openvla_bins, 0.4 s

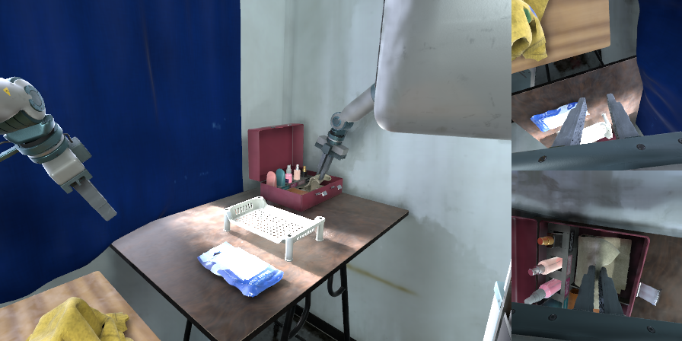R 278 24 1331, -24 85 47, 67 50 -55, 8. L -319 77 644, 18 67 72, -68 -44 58, 39. Base. Camera 461, 1 -96 -27

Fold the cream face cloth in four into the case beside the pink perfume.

131 135 127 121 130 121 9 128 128 128 128 128 128 77 128 128 128
